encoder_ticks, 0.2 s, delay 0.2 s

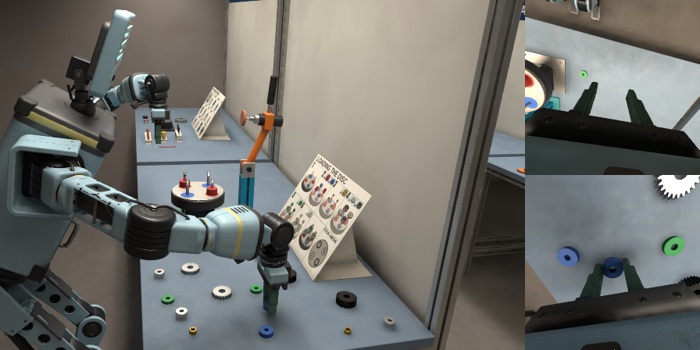R joints 109 55 -91 73 -92 80 -161, 576 -439 31, 0 0 -100, 0 100 0, 35. L joints 143 78 -88 128 -69 108 -127, 349 357 262, 0 0 -100, 0 100 0, 52. Torso joints 393. Base. Camera 247 -1392 719, 27 91 -32, 96 -27 6
3292,2674,1007,2884,997,2963,213,35,3679,2939,1048,3505,1267,3275,603,52,393,0,0,2048

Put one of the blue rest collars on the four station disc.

3359,2679,1036,2965,1009,3056,287,0,3678,2938,1048,3505,1267,3275,603,52,393,0,0,2048
